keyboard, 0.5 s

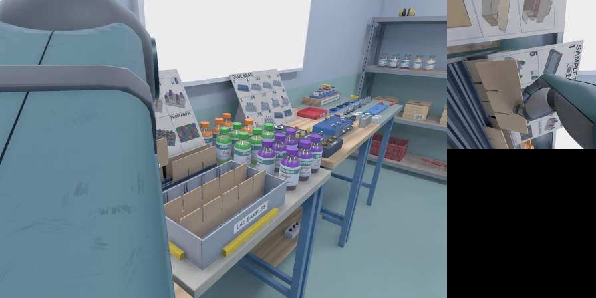R -220 281 681, 33 77 55, -82 -6 57, 0, tips 15 41 124, 21 53 125, 3 53 125. Base. Camera 412, 1 37 93, 100 -3 0

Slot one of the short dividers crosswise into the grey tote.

> a1 r29
